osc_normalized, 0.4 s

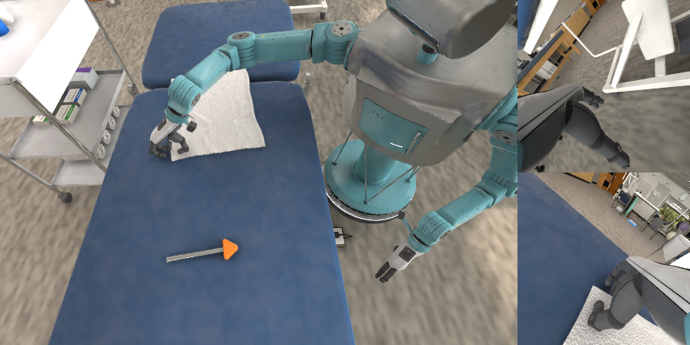R 718 -447 752, 6 15 -99, 81 -58 -4, 22, tips 17 21 106, 17 73 108, 6 44 74. L 429 260 445, -1 0 -100, -100 0 1, 96, tips 15 12 123, 21 -106 124, 4 -106 125. Camera 860 104 1402, -36 -39 -85, -68 73 -5

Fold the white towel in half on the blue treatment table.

[0.002, 0.002, -0.049, 0.000, 0.000, 0.000, 0.55, 0.000, 0.000, 0.000, 0.000, 0.000, 0.000, 0.000, 0.000, 0.000, 0.000, 0.000, 0.000, 0.000, 0.000, 0.000, -1.00, 0.000, 0.000, 0.000, 0.000, 0.000, 0.000, 0.000, 0.000, 0.000]
